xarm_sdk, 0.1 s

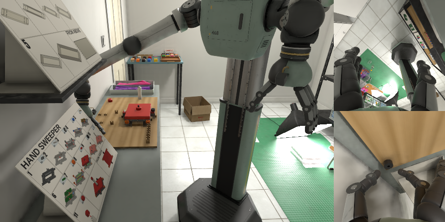R 650 -429 855, 31 32 -90, -49 86 14, 39, tips 0 -29 145, 23 102 129, 0 28 146, -23 102 129. L 455 359 1158, 0 0 -100, 0 -100 0, 126, tips 0 76 145, 23 -74 147, 0 -74 147, -23 -74 147. Base. Camera 1032 502 1400, -66 -63 -41, -69 72 0
right.set_servo_cartesian([649.8, -428.8, 855.4, 171.0, 25.0, -153.9])
right.set_gripper_position(265)
right.move_thumb(0.0, -29.5, 145.0)
right.move_index(23.0, 102.4, 128.9)
right.move_middle(0.0, 27.5, 146.2)
right.move_ring(-23.0, 102.2, 129.1)
left.set_servo_cartesian([455.0, 359.3, 1158.4, 180.0, 0.1, 0.0])
left.set_gripper_position(850)
left.move_thumb(0.0, 75.7, 144.9)
left.move_index(23.0, -74.1, 146.5)
left.move_middle(0.0, -74.1, 146.5)
left.move_ring(-23.0, -74.1, 146.5)
base.move(0.0, 0.0, 0.0)

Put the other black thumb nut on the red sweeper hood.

right.set_servo_cartesian([649.7, -428.1, 852.7, 171.0, 24.9, -153.8])
right.set_gripper_position(258)
right.move_thumb(0.0, -27.5, 145.1)
right.move_index(23.0, 102.4, 128.8)
right.move_middle(0.0, 26.1, 146.6)
right.move_ring(-23.0, 101.4, 129.7)
left.set_servo_cartesian([455.0, 359.4, 1158.3, 179.9, 0.1, 0.0])
base.move(0.0, -0.2, 0.0)
